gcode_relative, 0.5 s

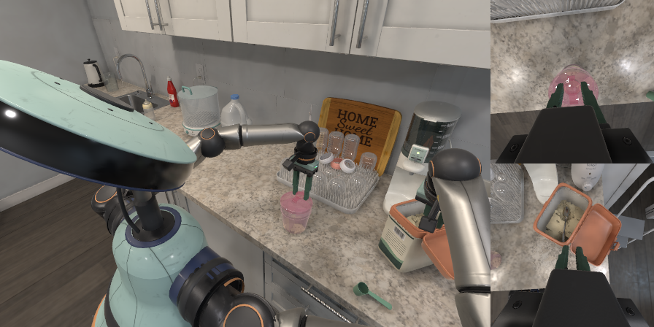R 514 -387 245, 45 -5 -89, -12 -99 -1, 13. L 519 -33 133, -4 0 -100, 0 -100 0, 32. Camera -81 -368 719, 59 58 -56, 67 -74 -5

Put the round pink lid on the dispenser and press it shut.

T1 G91 G1 X0.0 Y0.1 Z0.0
T2 G91 G1 X1.9 Y0.5 Z-17.0 A0.3 B3.8 C0.0 S0.0
